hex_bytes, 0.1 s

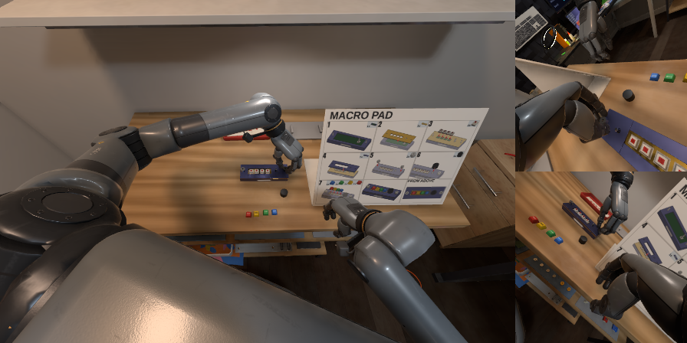R 213 542 188, 1 100 -5, -16 5 99, 31, tips 17 23 123, 26 71 125, 6 71 125, -13 40 67. L 94 551 388, -1 100 0, -86 0 51, 11, tips 16 -32 124, 25 -61 125, 6 -59 125, -14 -43 56. Head 22 56. Camera 596, 0 83 56, 100 0 0

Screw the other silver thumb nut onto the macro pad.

800800800800800800ACD8008008008008008008008008008008008008017FF7FB7F57FA5DDDA4800800800800800800800800800800800800800800
